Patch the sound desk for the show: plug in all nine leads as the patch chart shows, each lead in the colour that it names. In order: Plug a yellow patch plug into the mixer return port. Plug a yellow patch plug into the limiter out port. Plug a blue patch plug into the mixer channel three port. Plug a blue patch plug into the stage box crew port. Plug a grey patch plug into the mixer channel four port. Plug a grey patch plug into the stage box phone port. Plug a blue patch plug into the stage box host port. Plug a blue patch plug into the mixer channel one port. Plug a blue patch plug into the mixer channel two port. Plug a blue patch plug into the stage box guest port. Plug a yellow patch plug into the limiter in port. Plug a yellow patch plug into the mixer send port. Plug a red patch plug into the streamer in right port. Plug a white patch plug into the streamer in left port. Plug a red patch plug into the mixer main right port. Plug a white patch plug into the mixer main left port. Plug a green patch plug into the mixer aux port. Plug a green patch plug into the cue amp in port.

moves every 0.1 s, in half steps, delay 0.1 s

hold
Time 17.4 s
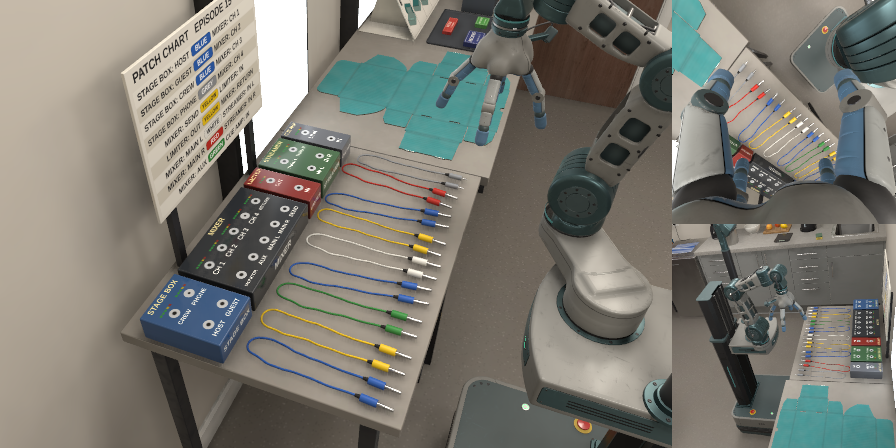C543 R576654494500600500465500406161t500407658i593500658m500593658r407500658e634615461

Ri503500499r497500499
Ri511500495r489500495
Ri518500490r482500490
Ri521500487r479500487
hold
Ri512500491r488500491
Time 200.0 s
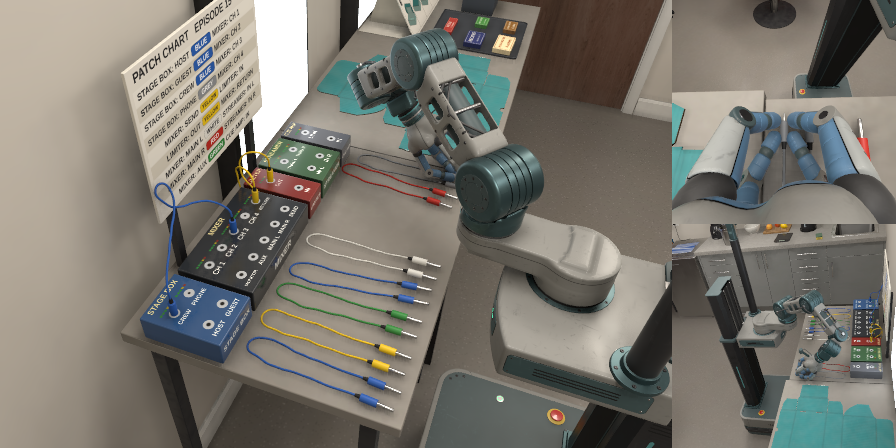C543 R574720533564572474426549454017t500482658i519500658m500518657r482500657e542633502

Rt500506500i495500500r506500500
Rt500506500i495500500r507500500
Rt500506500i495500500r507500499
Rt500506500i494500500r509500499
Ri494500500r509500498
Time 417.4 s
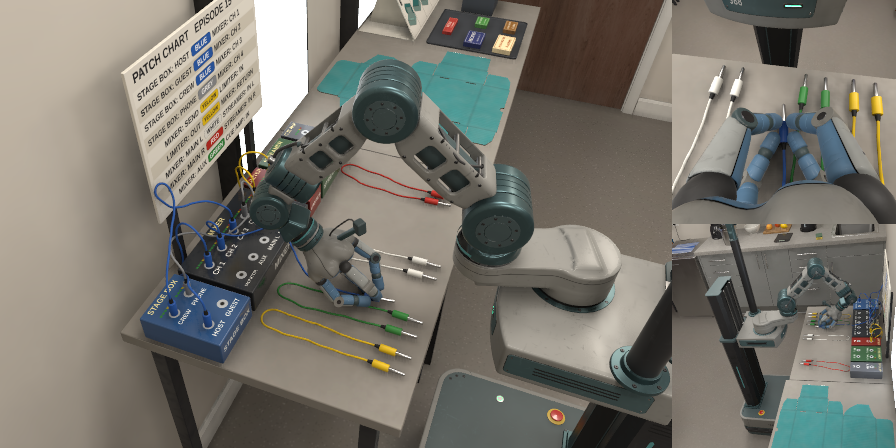C543 R521720439569571485437550441016t500485658i516500657m500520657r479500657e521619443

Rt500506500i495500500
Rt500506500i495500500
Rt500506500i494500500
Rt500507499i493500499
Rt500508498i492500498
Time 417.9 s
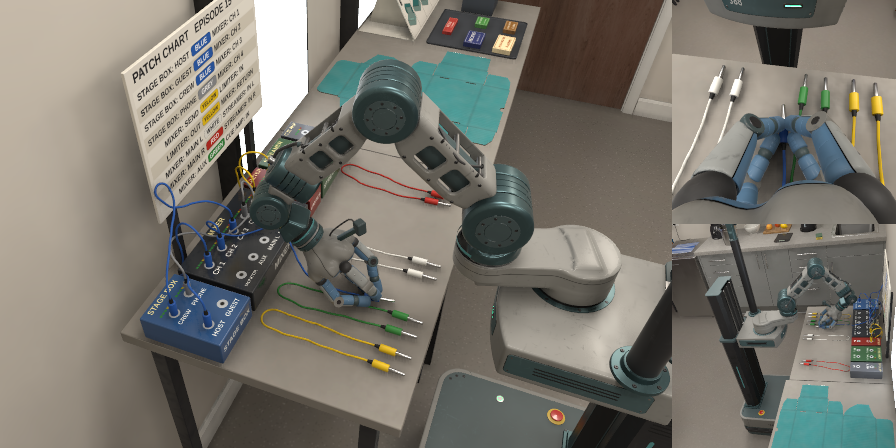C543 R521720439569571485437550441010t500491659i512500659m500520657r479500657e521619443

Ri491500498
Rt500506497i493500497m500499500r500500501
Rt500510495i488500494m500494498r505500499
Rt500513493i483500490m500489495r510500496
Rt500514492i481500489m500487494r511500494
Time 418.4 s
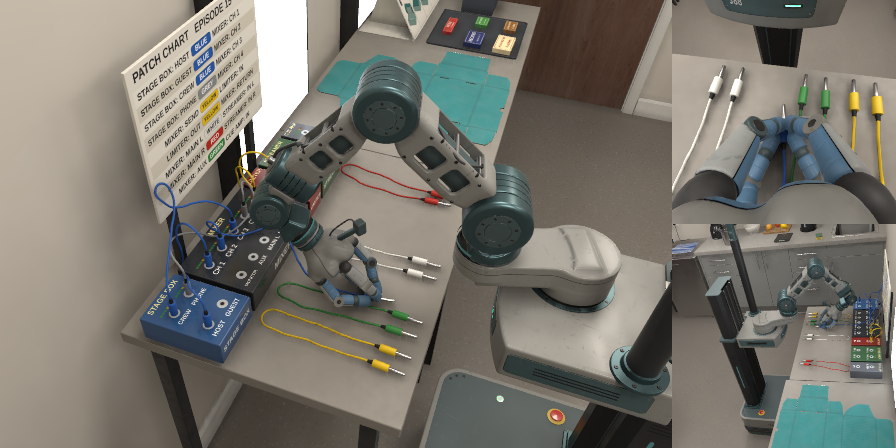C543 R521720439569571485436550441007t500492660i511500660m500518657r480500657e521619443

Rr511500495
Ri482500490
hold
hold
R500496500
R500490500
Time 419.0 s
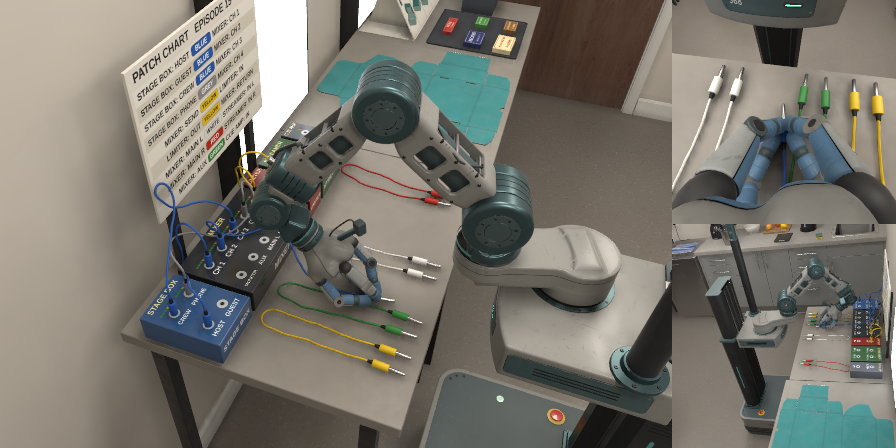C543 R521720439569571485436550441006t500493659i511500660m500518657r481500656e521619443

R500482500
R497476501
R497470501500500504500
R497466501499502511500
R496462503499504517500
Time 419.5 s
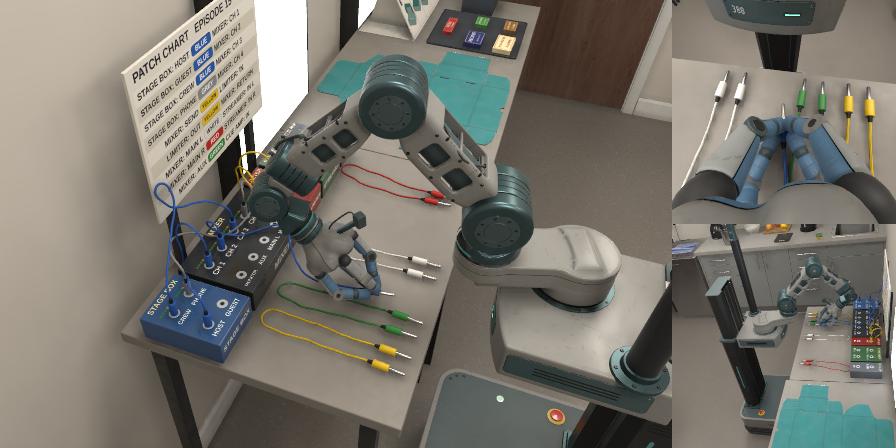C543 R520715439568572486436549442006t500493659i511500660m500518657r481500657e525616443

R492458503500504524500
R489452504500504529500
R485448504498504528500
R482446505499506526500
R480446506499506526500
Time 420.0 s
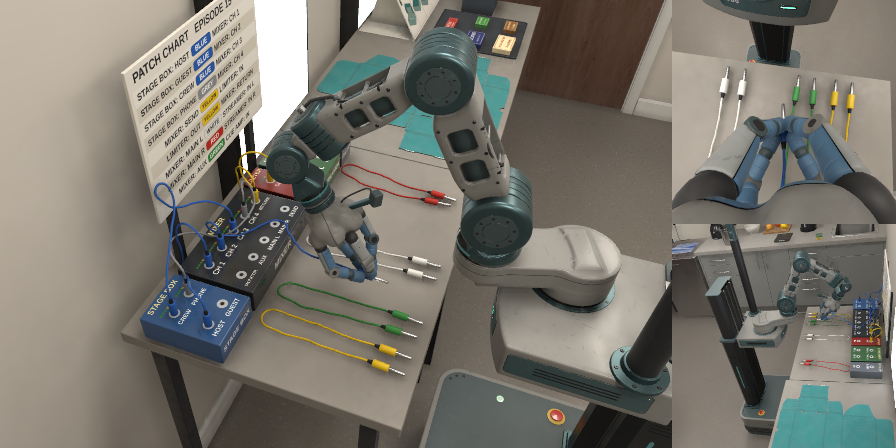C543 R517703439550585483424533444006t500493659i511500660m500518657r481500657e541605442

R478444505498504528500
R477442507500504529500
R474442508500504529500
R473442505498506528500
R473442505501506527500
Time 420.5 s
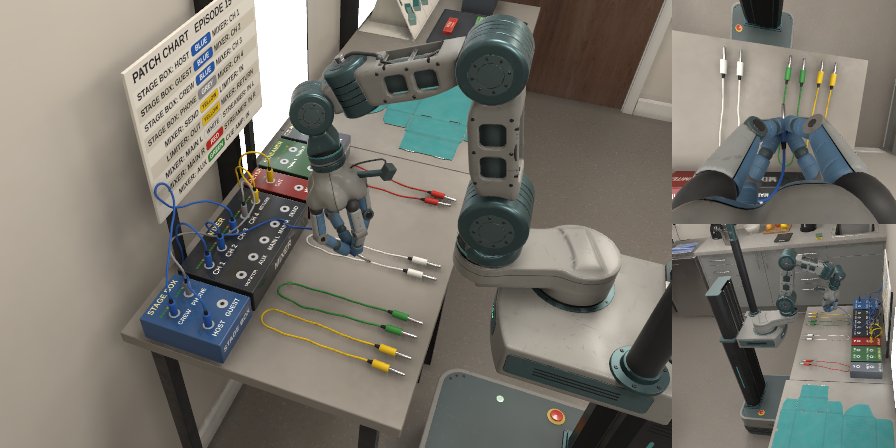C543 R510688441525595481416511447006t500493659i511500660m500518657r481500657e558599439

R471442504503506526500
R467438500504506524500
R462434500508506521500
R457428498510506520500
R454422494512506521500
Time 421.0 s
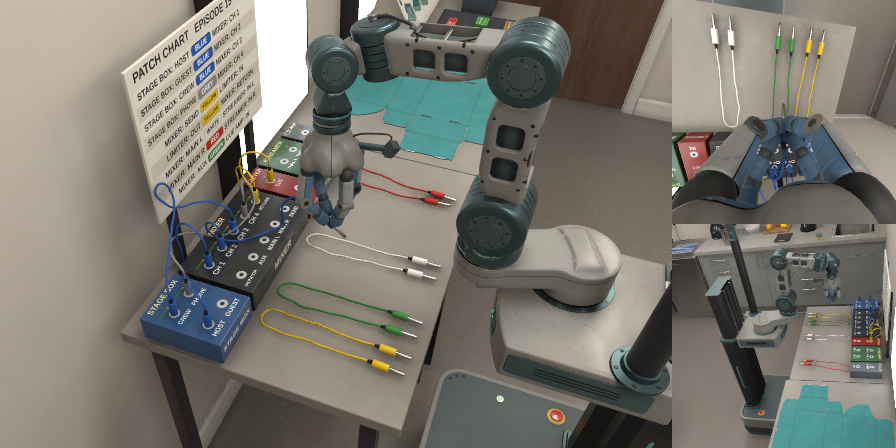C543 R501671442500599484413493452006t500493659i511500660m500517657r481500657e567598435

R449422491512508521500
R445426490510508520500
R446432488510506522500
R448438484511506523500
R449448481511506523500
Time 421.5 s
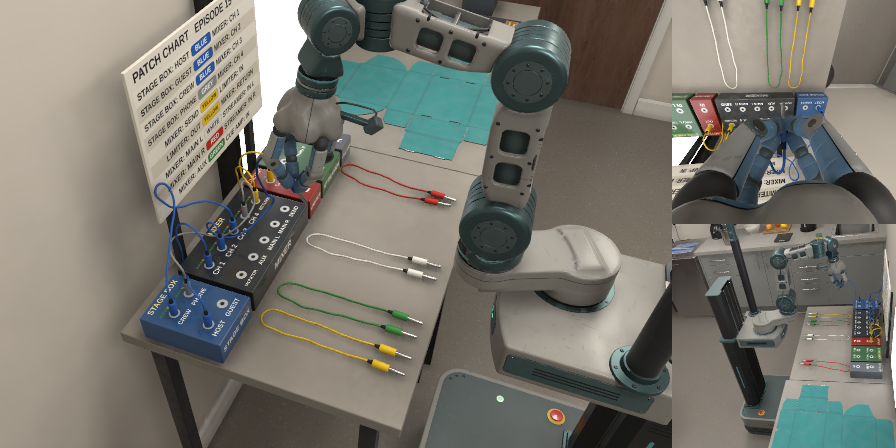C543 R486651440480598495412480456006t500493659i511500660m500517657r481500657e567598432

R452460480511506523500
R458480482511506523500
R463498480512506521500
R465524477515504520500
R466548473515502520500
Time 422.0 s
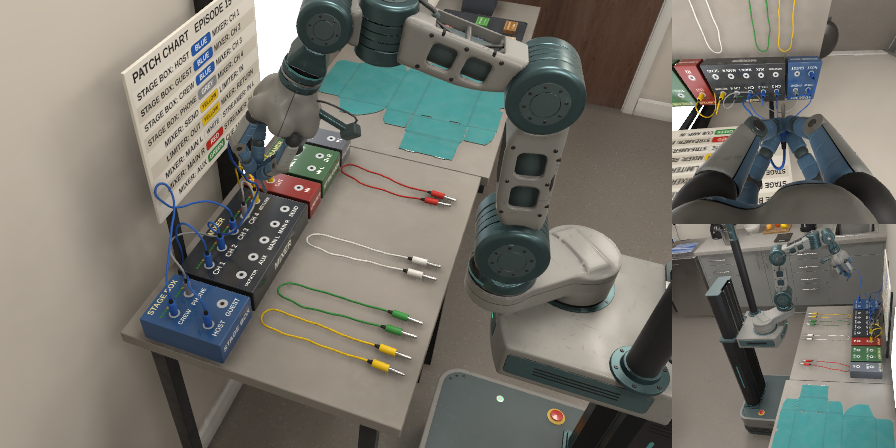C543 R474643434461592505415467459005t500493659i511500660m500517657r481500657e568598419

R468568469515502520500t500513493
R469580468516502518500
R472588469516502518500
R475590473514502518500
R483580481512502517500e489504473
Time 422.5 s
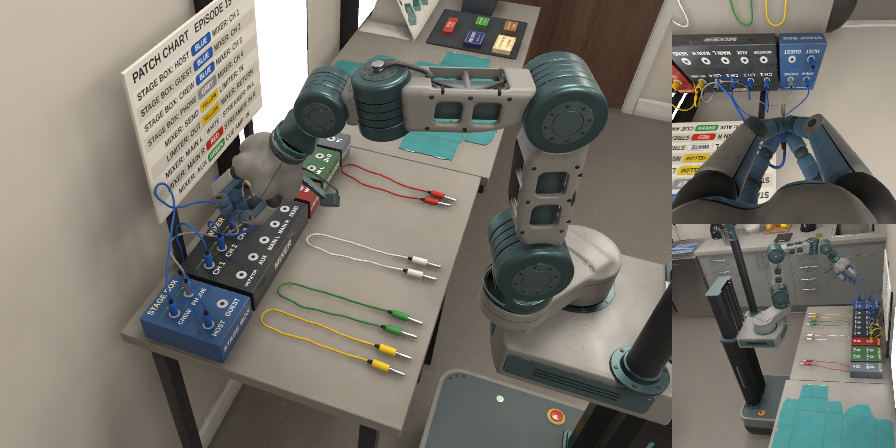C543 R464660426446583517421458455005t500493659i511500660m500517657r481500657e570598410

R487572485511500514500
R489564490508500511500
R491560496504500506500
R493556497502500505500
R494552495
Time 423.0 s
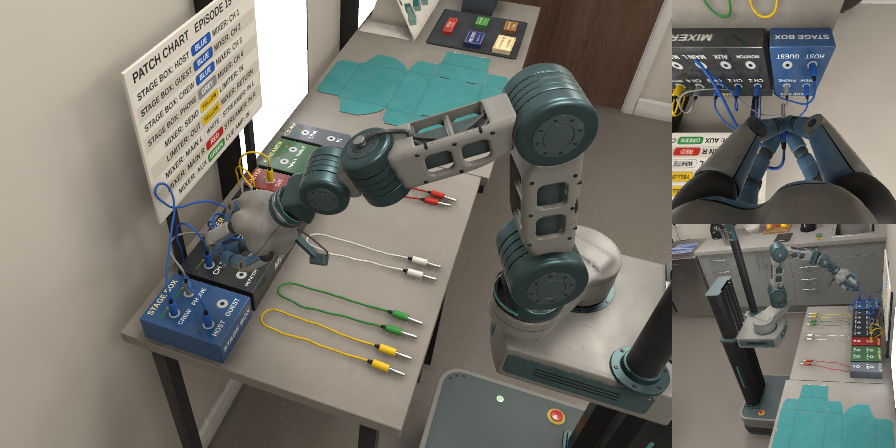C543 R459678423438575523426453453005t500493659i511500660m500517656r481500657e565600406

R495550496501500503500
R496548498500500504500
R496546498502500505500
R498542499
R498534499501500503500
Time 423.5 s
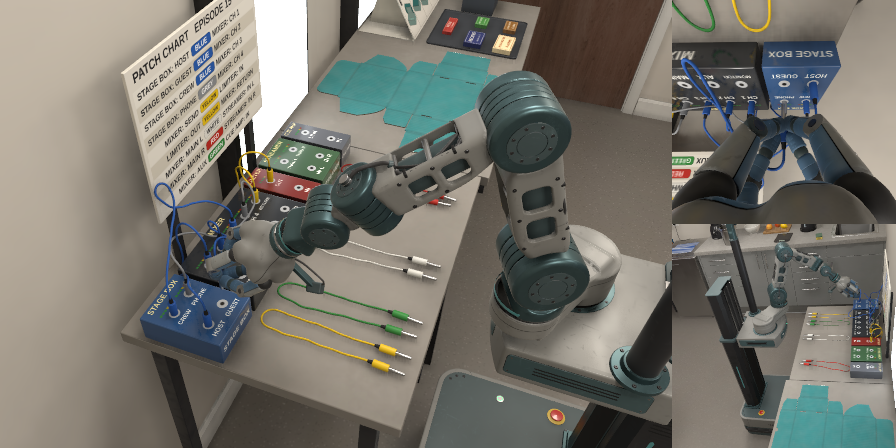C543 R458692422435572524428450452005t500493659i511500660m500517656r481500657e558602405

R499522502
R502510501
hold
hold
hold
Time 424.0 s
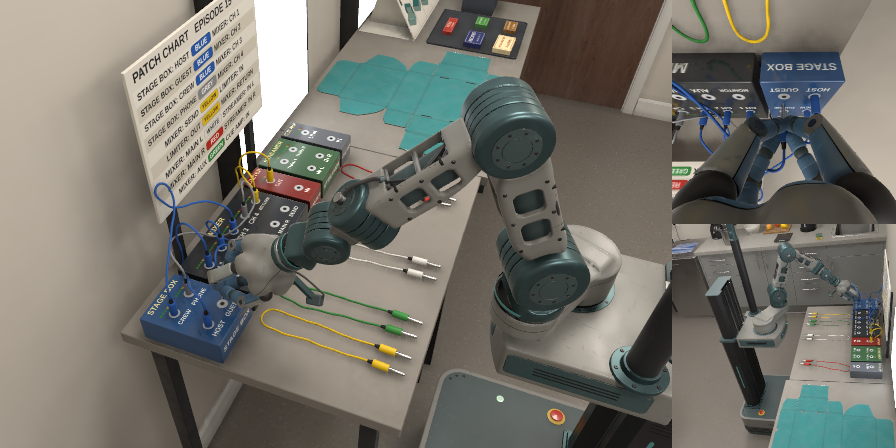C543 R457697422434571525428450452005t500493659i511500660m500517656r481500657e554603404

R499502502499498502500
R497506501
R497512501
R498514499
R498510499499500502500
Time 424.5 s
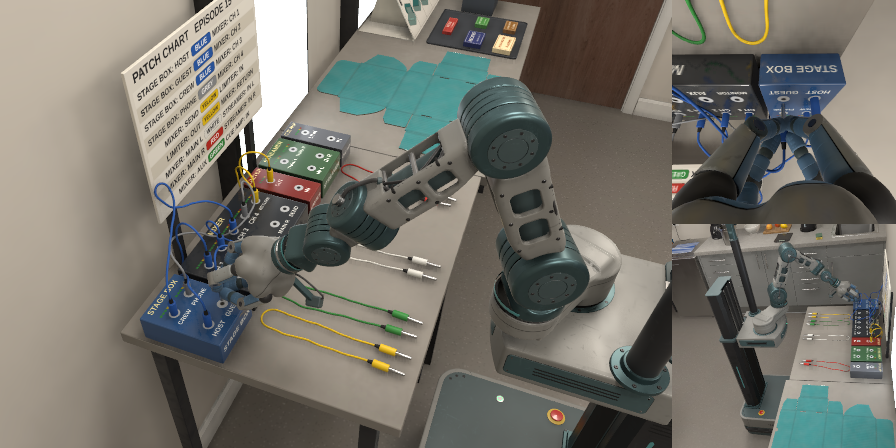C543 R457699422433570524429449451005t500493659i511500660m500517656r481500657e553604405

R500508500
hold
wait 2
R500500500
R500504500
R499506502
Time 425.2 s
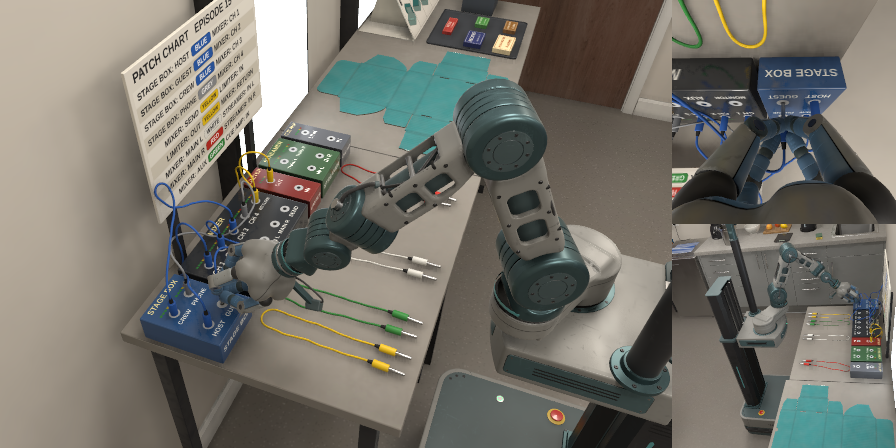C543 R457700422433570523429448452005t500493659i511500660m500517656r481500657e552604405

R501506503
R502506501
R500508500
R500510500
R500510500
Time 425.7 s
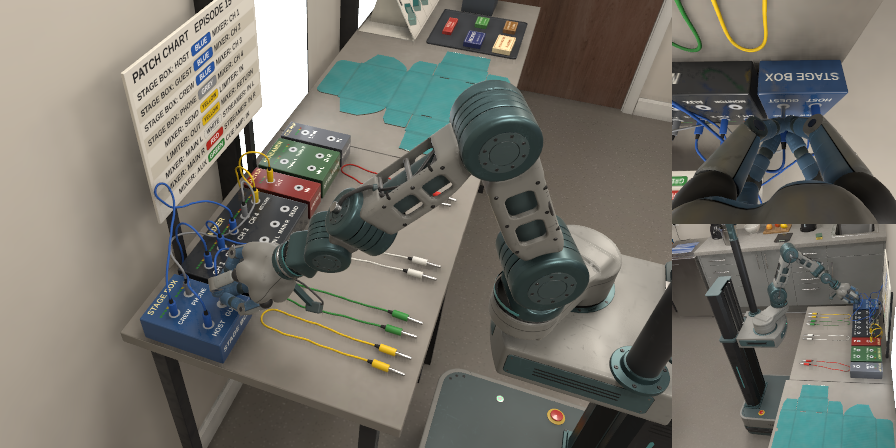C543 R457702422433570523429448452005t500493659i511500660m500517656r481500657e551605405

R500508500
R500512500
R500512500
R500498500
hold
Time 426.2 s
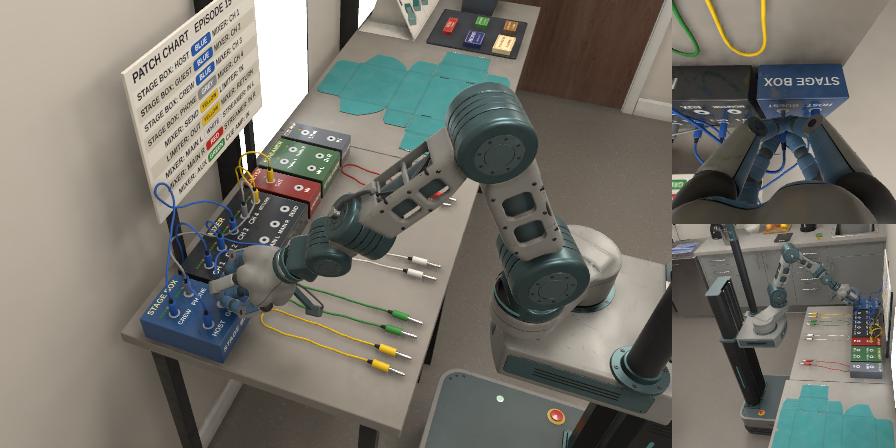C543 R457704422432570523430448452005t500493659i511500660m500517656r481500657e550605405

hold
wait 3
R500500500
hold
hold
hold
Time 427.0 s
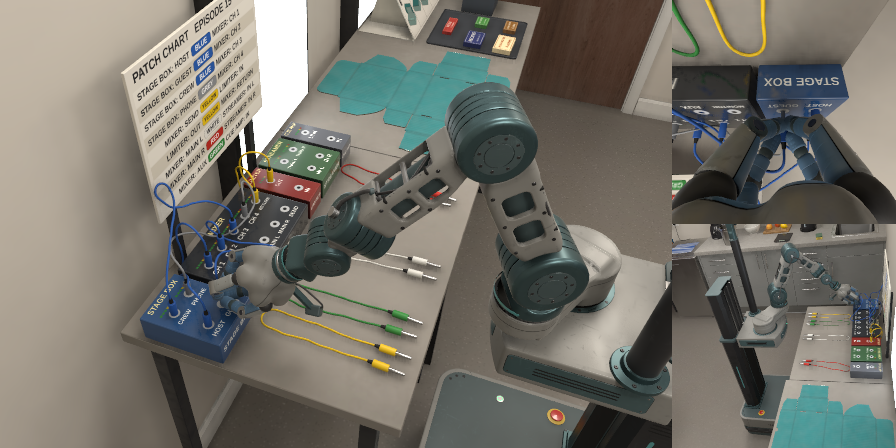C543 R457704422433570523429448452005t500493659i511500660m500517656r481500657e549605405

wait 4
Rt500512494i484500491m500491496r509500496
Rt500505497i492500496m500496498r504500498
Rt500499500i501500500m500501500r499500500
Rt500497500i502500500m500503500r497500500
Rt500496500i504500500m500504500r496500500
Rt500486499i512500498m500513500r487500500
Rt500485499i509500497m500515500r486500500
Rt500492498i506500498m500511500r490500500
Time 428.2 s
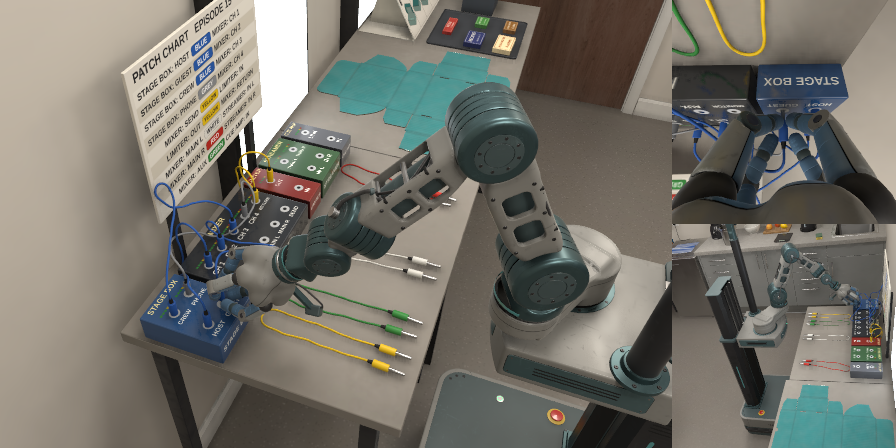C543 R457703422432570523430448452024t500482659i519500660m500525657r472500657e550605405

Ri501500499m500500501r500500501
R499494502m500493501r507500501
R498482504m500490501r510500501
R496480503r510500500
R496486505
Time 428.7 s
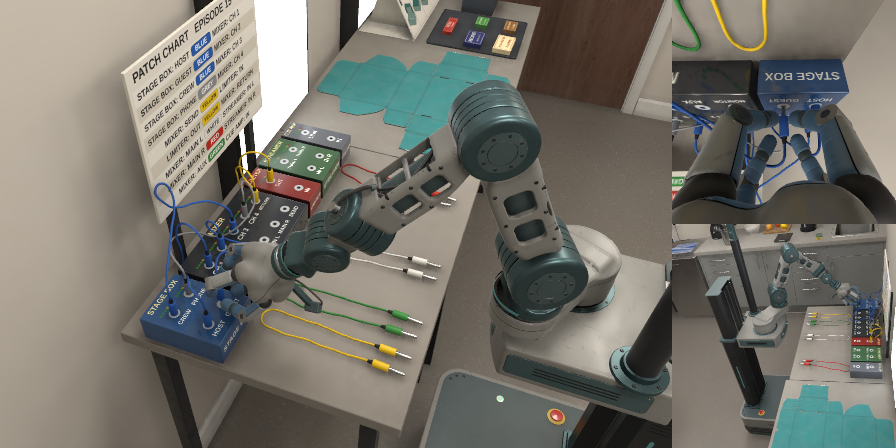C543 R456701422432570523430448452028t500478658i522500658m500525658r474500658e550605405

R496492503
R497496501
hold
Rt500503500i496500500m500497500r503500500
Rt500505500i494500500m500494500r505500500
Rt500505500i494500500r505500500
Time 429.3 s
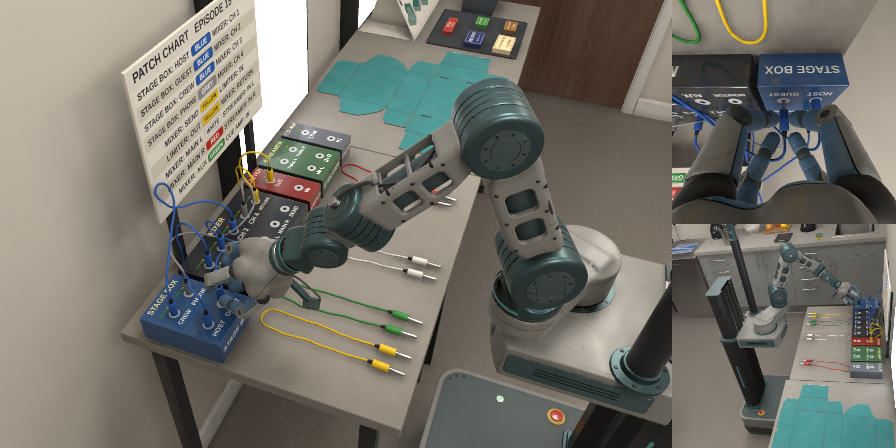C543 R456700423433570523429448452024t500478658i522500658m500522658r479500658e551604405

Rt500506500i494500500m500494500r505500500
Rt500506500i494500500m500494500r505500500
Rt500506500i494500500m500499500r501500500
Rt500506500i494500499m500499499
Rt500506499i493500499
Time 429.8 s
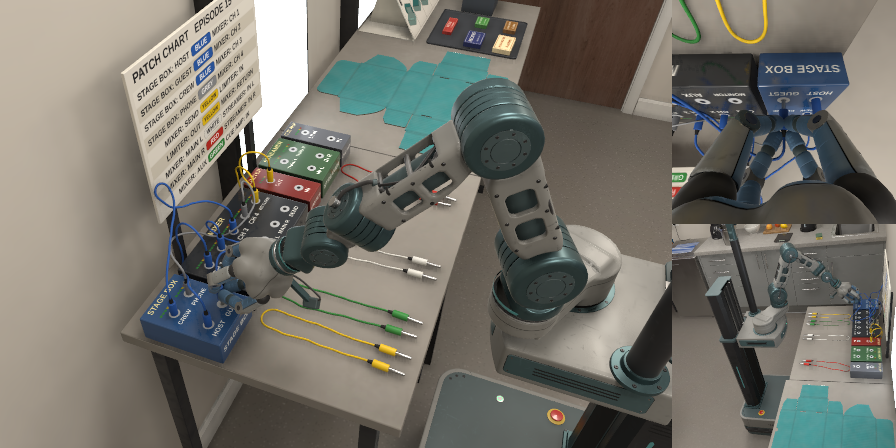C543 R456700423432570523430448452009t500488658i512500658m500516659r484500658e551604405

Rt500502499i497500499m500496498r503500499
Rt500506497i491500496m500489496r510500496
Rt500506496i490500494m500488495r511500495
Rt500507496i489500494m500488495r511500495
Rt500507496i488500494m500487494r512500494
Rt500508496i488500493m500486493r513500493
R499504502i487500493m500485493r514500493
R499510502
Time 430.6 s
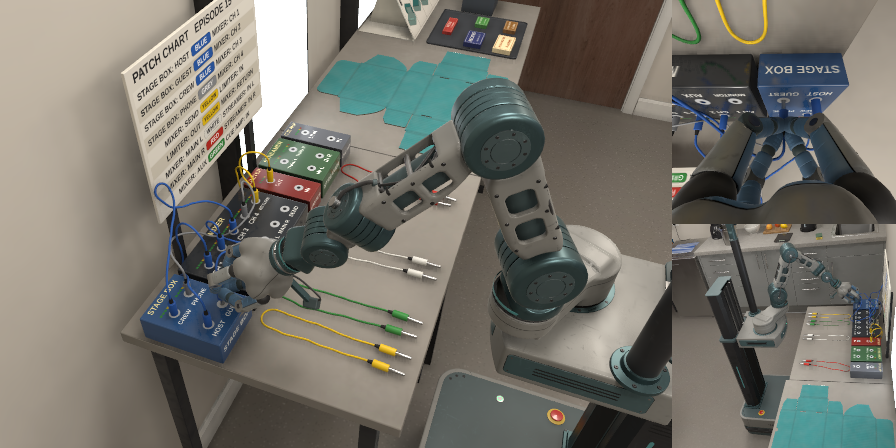C543 R456700423433570523429448452005t500491657i509500658m500514658r485500658e551604405

R500514500t500509495i486500491m500484491r515500492
R500516500t500510494i484500490m500483490r517500491
R499516502m500482490
R499516502t500510495i484500491
R500518500
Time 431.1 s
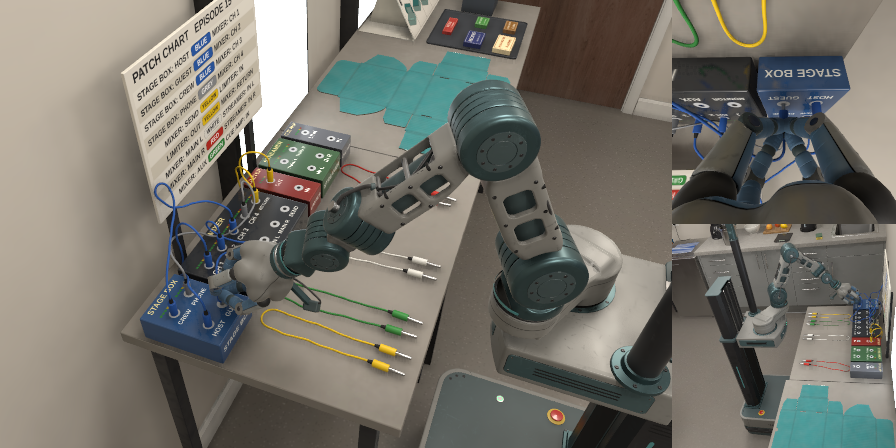C543 R456701423432569523430448451004t500492657i509500657m500514658r486500658e550605405

R499520502
R499520502
R501520503
R502516501
R500518500
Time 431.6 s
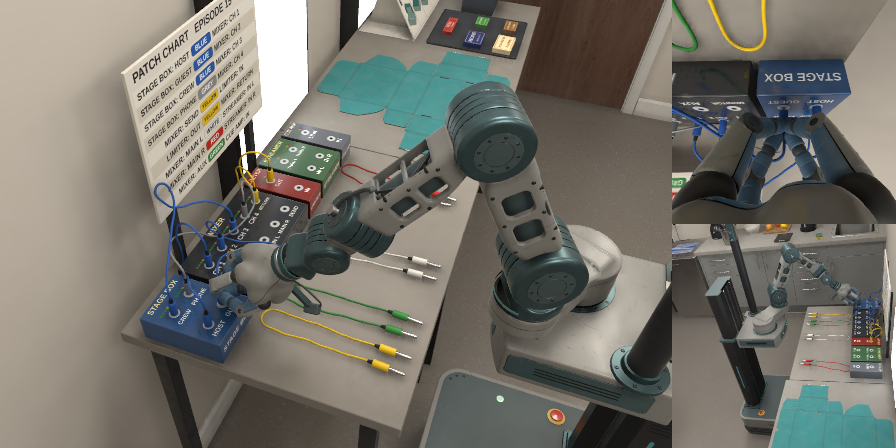C543 R456703423432569523430447451004t500492657i509500657m500514658r486500658e549605405

R499518502
R499518502
R502516501
R502518501
R501520503
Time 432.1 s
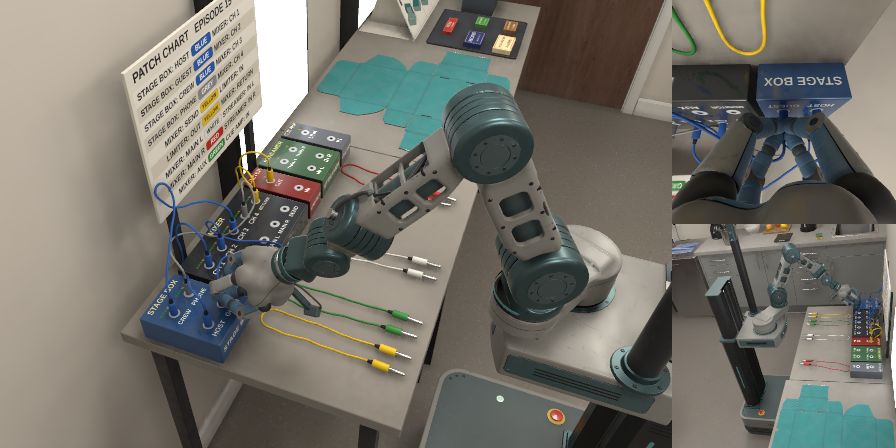C543 R456704422432569524430447451004t500492657i509500657m500514658r486500658e548606405

R501520503
R502522501t500509496i486500492m500484492r516500492
Rt500505498i492500496m500490495r510500496
R502524501500500496500t500504498r509500496
hold
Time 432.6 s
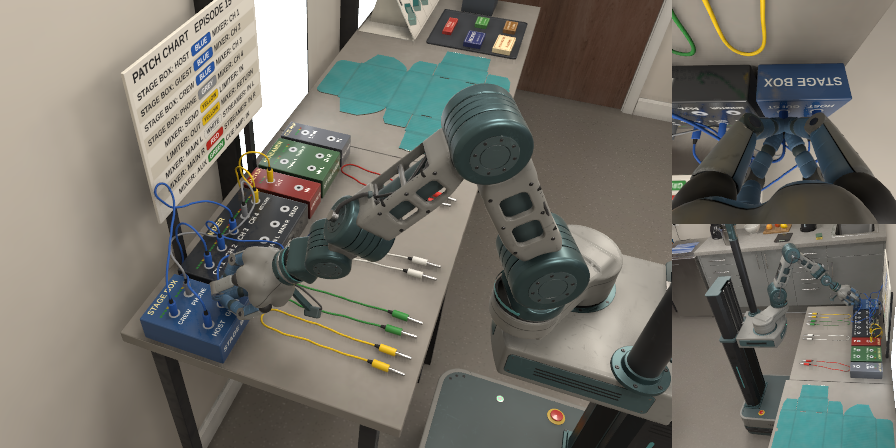C543 R456704422431568524431447451004t500492657i509500657m500515658r485500658e548606405

hold
R499516502
R499510502
R499506502
R499502502
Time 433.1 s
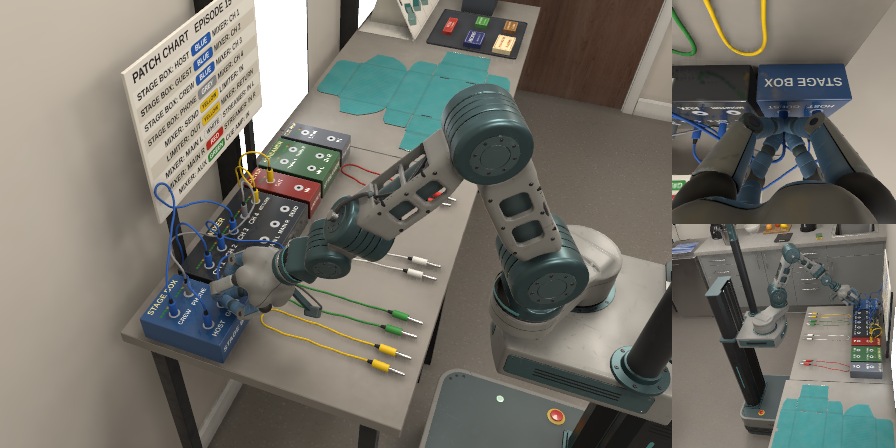C543 R456704422432569524430447451005t500491657i509500658m500515658r485500658e548606405

R500500500
Rt500506497i490500495m500488495r511500495
Ri489500494m500487494r512500494
R499502502t500507496i488500493m500486493r513500493
Rt500508495i487500492m500485492r514500492
R499500502t500509495i486500492m500484491r515500492
R499498502i485500491m500483491r516500491
R500496500t500509495i484500491r517500491
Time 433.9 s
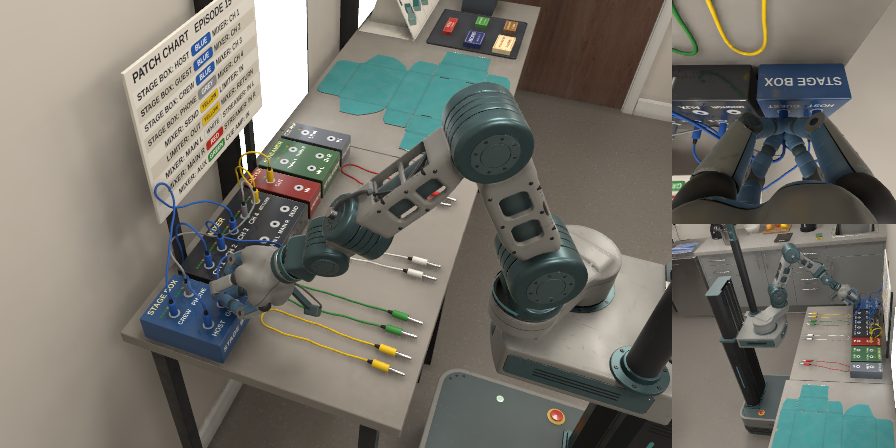C543 R456704422432570524430448451004t500492657i509500657m500514658r486500658e548606405

hold
R500494500
hold
R499494502m500483491
hold
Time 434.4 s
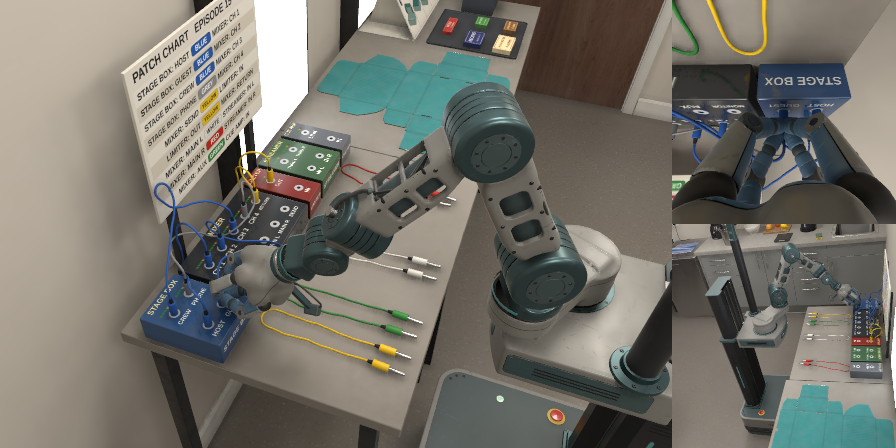C543 R456704422433570524429449451003t500492657i509500657m500514658r486500658e549606405

hold
Ri485500491r516500491
Rt500503497i492500494m500490493r510500494
Rt500492500i506500499m500502498r498500498
Rt500485501i515500500m500510499r490500500
Rt500485501i515500501m500511500r488500500
Rt500491501m500511501
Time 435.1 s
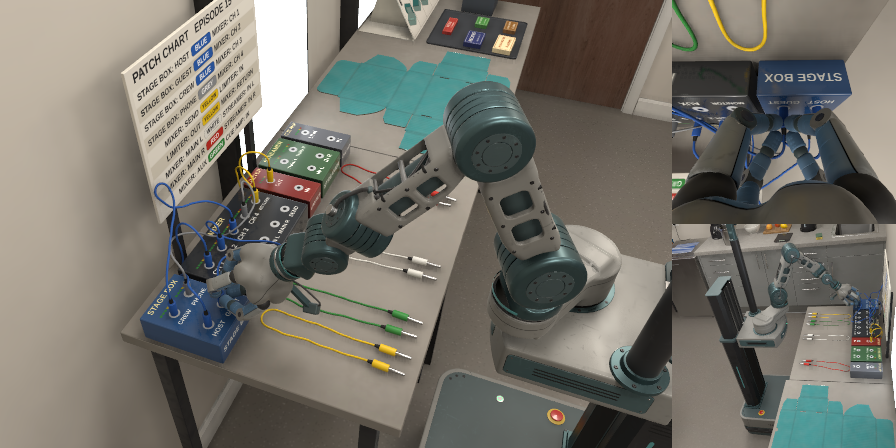C543 R456703423432570524430448451019t500481657i517500657m500519657r481500657e549605405

Rm500505500r496500500
Rm500501500
hold
R504500497
R508496497
R521484492499500497500
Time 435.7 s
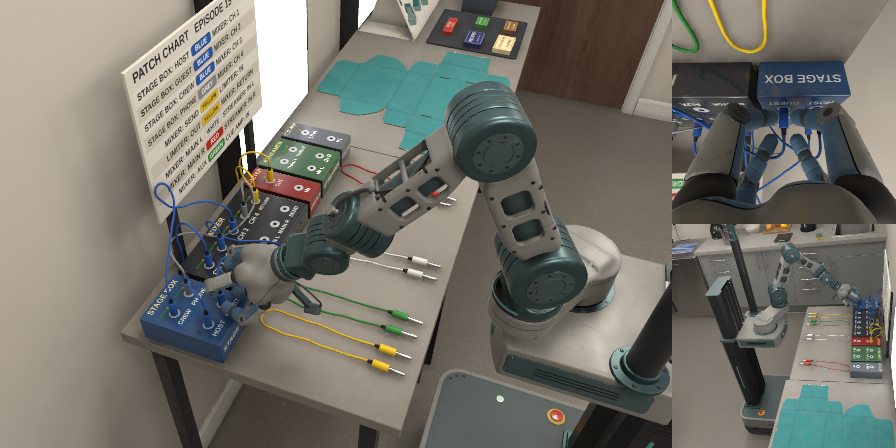C543 R456703422432570524430448451031t500475658i525500658m500525657r475500657e549605405

R537470487499502493500
R553458481500502491500
R565454475499500488500
R564464477496500485500
R556480480493502481500
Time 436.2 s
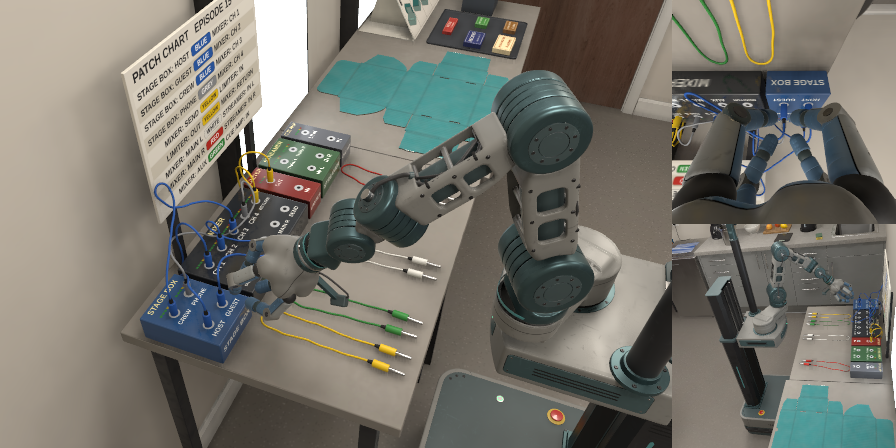C543 R471693417439576523425454452031t500475658i525500658m500525657r475500657e567599403

R547492484490502475500
R542496486488502470500
R539498492487502467500
R539500492487500467500
R537500493487500467500
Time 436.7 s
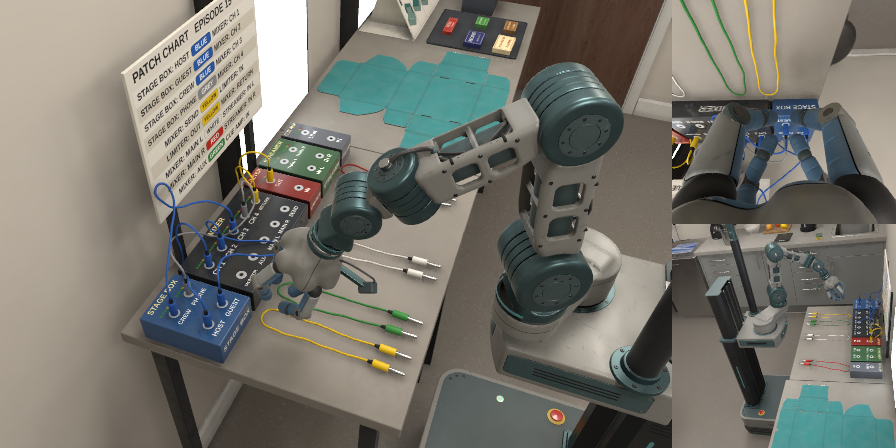C543 R482692414458590516415468457031t500475658i525500658m500525657r475500657e572598405

R535498496488502468500
R535500496488502468500
R535500496487500467500
R536500499487500467500
R535502501487502467500
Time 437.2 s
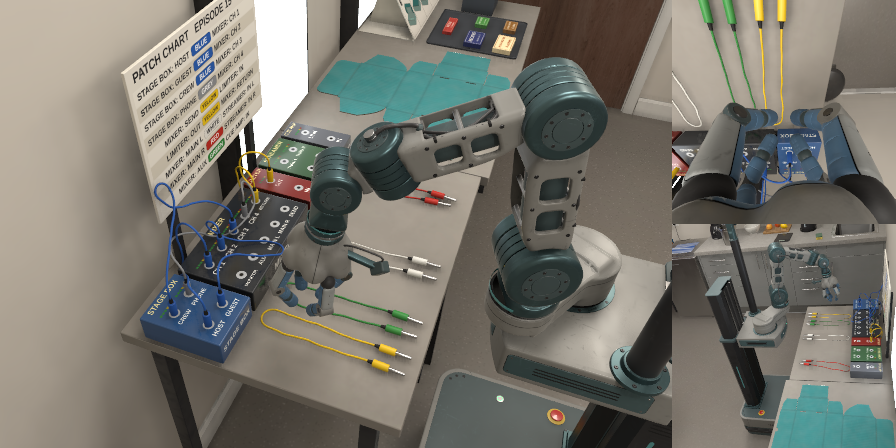C543 R493692412486599505409489460031t500475658i525500658m500525657r475500657e569599408

R536502499487502467500
R537502497487502467500
R539504496486502469500
R539506496486502469500
R539512496486502469500
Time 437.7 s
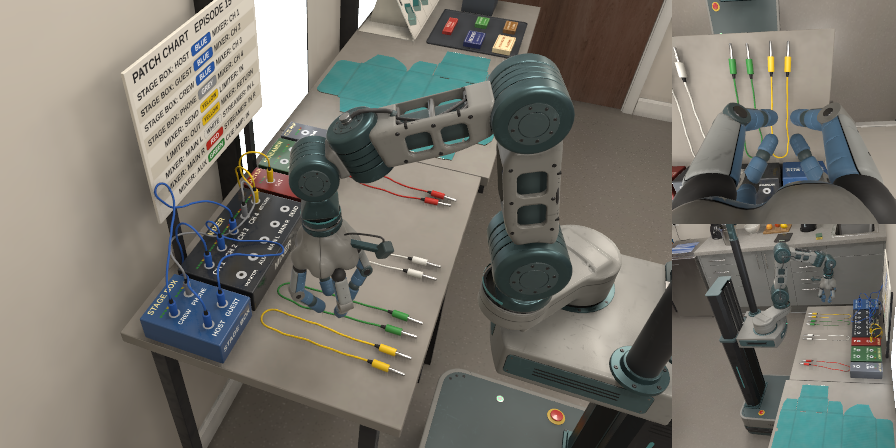C543 R504693411515599494408511462031t500475658i525500658m500525657r475500657e562600412

R539520496484502468500
R541528497484502468500
R540534499486502469500
R541538497486502469500
R541542497486502469500
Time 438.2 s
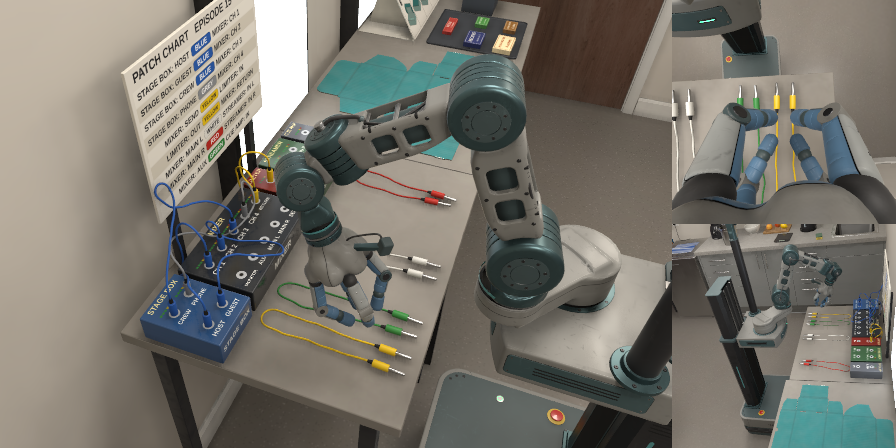C543 R516699409541589482414532461031t500475658i525500658m500525657r475500657e550603418

R541544497486502469500
R541544497486502469500
R534536498490502475500
R522524499492502485500
R512512499496500494500
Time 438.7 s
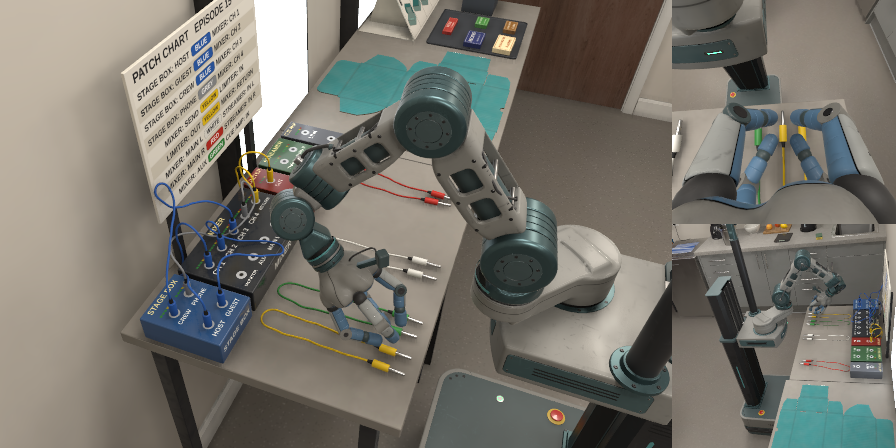C543 R526709408562573471424549458031t500475658i525500658m500525657r475500657e535611425

R504504500499500497500
hold
hold
hold
R500502500
R500506500
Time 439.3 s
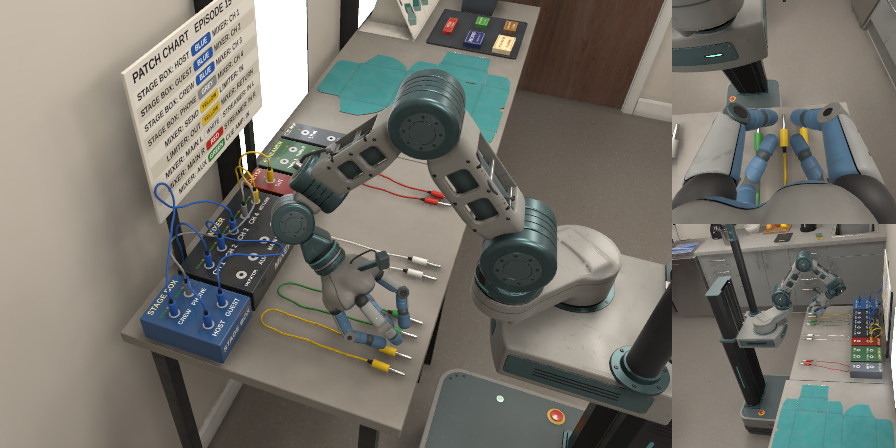C543 R527710408564571470425550457031t500475658i525500658m500525657r475500657e533613426

R500508500500498500500
R498510499
R497512501
R499512502e497508492
R500512500500498500500
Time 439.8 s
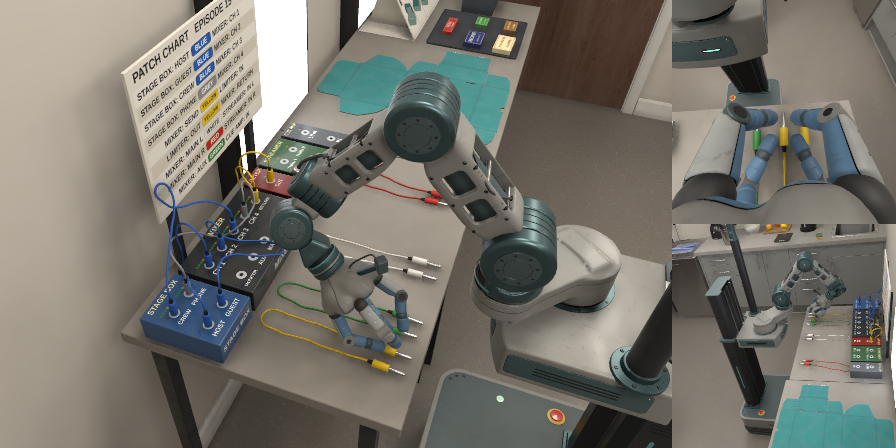C543 R527713409564571471425550456031t500475658i525500658m500525657r475500657e532614425

R501510498
R500510500500498500500
R502510501
R500510500500498500500
R500508500
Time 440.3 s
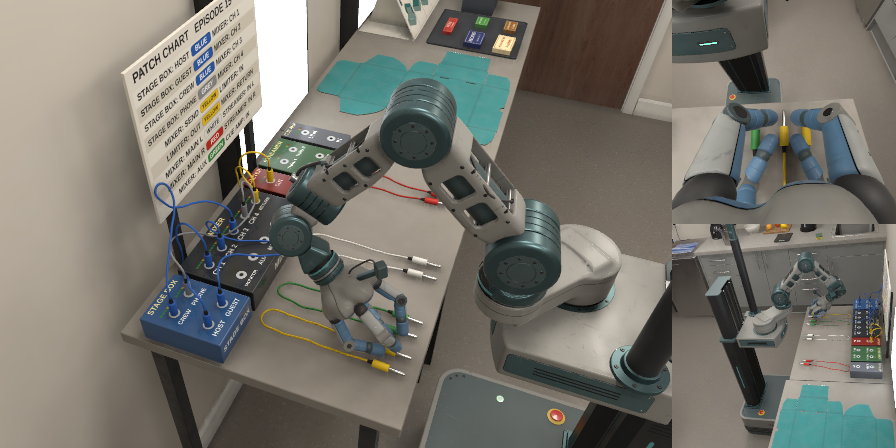C543 R527716408565571472426550455031t500475658i525500658m500525657r475500657e531616425

R500508500
R500508500
R500508500
R500508500500498500500
R500506500
